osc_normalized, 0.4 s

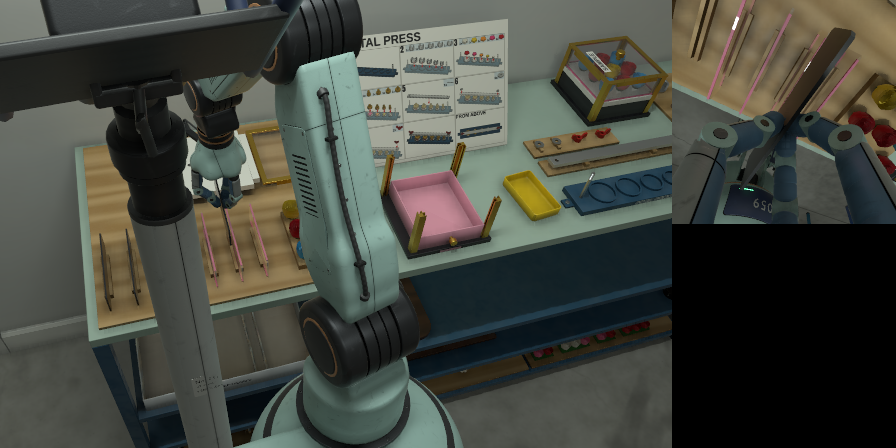R 394 95 171, 0 0 -100, -3 -100 0, 0, tips 0 -8 147, 5 5 146, -6 5 146. Base. Camera -405 216 1030, 60 -27 -75, -33 -94 7

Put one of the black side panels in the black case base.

[-0.016, -0.512, 0.075, 0.000, 0.000, 0.000, 0.70, 0.000, 0.000, 0.000, 0.000, 0.000, 0.000, 0.000, 0.000, 0.000, 0.000, 0.000, 0.000]
